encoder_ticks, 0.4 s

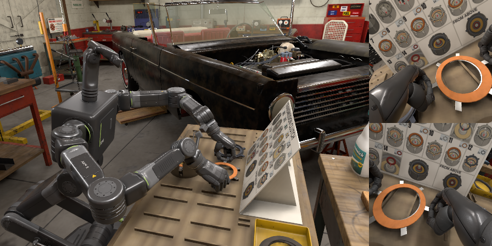R joints 89 48 -76 106 -130 70 -95, 607 -164 17, 10 33 -94, 96 -29 0, 0, tips 16 42 106, 19 52 107, 7 44 68, -10 41 61, -21 40 55. L joints 101 21 -89 84 60 -64 67, 638 -4 18, -2 -17 -99, -99 12 0, 0, tips 17 -42 106, 19 -50 107, 7 -43 69, -10 -41 61, -21 -41 55. Torso joints 150. Base. Camera 588 -1014 642, -11 91 -40, 99 11 -3
3061,2591,1183,3259,569,2844,968,0,16,42,106,19,52,107,7,44,68,-10,41,61,-21,40,55,3194,2283,1040,3008,2727,1320,2805,0,17,-42,106,19,-50,107,7,-43,69,-10,-41,61,-21,-41,55,150,0,0,2048

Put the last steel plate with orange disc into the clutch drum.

3070,2587,1186,3260,577,2852,965,0,18,42,105,19,52,107,6,44,69,-10,40,61,-21,40,56,3181,2303,1063,3020,2744,1350,2806,0,17,-43,105,20,-49,106,7,-43,68,-10,-41,61,-21,-41,55,150,0,0,2048
